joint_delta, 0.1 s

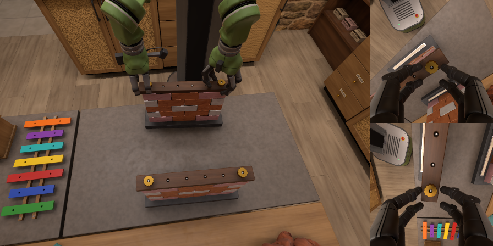R joints -12 22 54 30 50 -135 40, 609 -90 266, -1 0 -100, 93 38 -1, 36, tips 18 -26 147, 18 26 147, -18 26 146, -18 -25 146. L joints -5 -1 82 25 50 -135 -58, 554 160 267, 0 0 -100, 39 92 0, 36, tips 18 26 147, 18 -26 146, -18 -25 146, -18 25 146. Torso joints 823. Base. Camera 999 124 782, -47 -8 -88, -21 98 2

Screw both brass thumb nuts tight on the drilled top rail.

R496530444536509487234500i500500500m500500500r500500500 L509498536447475536729500t500500500i500499500m500500500r500500500 B500500500
